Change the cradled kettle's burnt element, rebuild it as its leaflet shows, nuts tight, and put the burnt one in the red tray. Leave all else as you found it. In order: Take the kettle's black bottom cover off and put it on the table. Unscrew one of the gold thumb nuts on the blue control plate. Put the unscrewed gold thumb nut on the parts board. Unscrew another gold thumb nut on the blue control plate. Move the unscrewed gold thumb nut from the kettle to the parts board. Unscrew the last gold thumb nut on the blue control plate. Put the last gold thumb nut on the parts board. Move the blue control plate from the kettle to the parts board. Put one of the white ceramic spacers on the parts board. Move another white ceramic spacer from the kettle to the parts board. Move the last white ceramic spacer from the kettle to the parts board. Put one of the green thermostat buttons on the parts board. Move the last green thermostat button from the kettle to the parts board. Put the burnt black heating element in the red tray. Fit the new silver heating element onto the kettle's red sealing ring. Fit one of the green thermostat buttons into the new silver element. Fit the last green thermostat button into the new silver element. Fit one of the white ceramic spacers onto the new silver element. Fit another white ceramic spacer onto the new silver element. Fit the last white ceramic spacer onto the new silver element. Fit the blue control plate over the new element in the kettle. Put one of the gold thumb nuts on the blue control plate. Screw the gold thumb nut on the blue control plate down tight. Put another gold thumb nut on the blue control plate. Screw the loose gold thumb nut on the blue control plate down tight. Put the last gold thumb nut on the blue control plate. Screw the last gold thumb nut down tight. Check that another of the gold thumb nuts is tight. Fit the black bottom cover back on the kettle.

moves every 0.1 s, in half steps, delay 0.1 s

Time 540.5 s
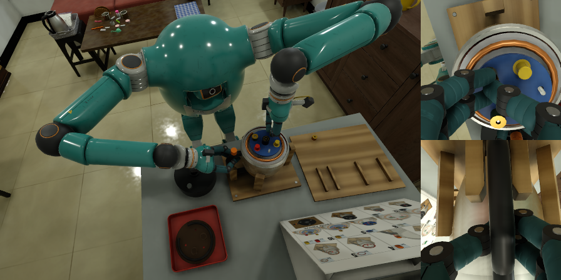C557 R500665331582554516481500598000t500504643i512510647m488505645e380615329 L529638343499600500473499404000t500502643i512496645m488496646e592585385

L506514494500622500500e506520492
L504514493500620500500e506520492
L506514492500620500500t500497499i500505499m500504499e503514494
L506514492500620500500t500499500i500503500m500502499e503514494
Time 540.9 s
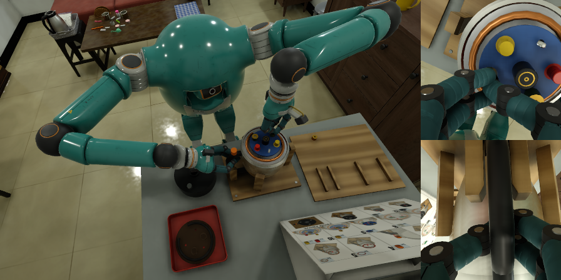C557 R500665331582554516481500598000t500504643i512510647m488505645e380615329 L530638343499600500408499461000t500502643i512496645m488496646e592587384

L504514490500620500500e503516492
L503514489500622500500m500503499e504520490
L502514490501622501500e503520489
Rt500506497i500492496m500493497 L500514489501622501500e503520489
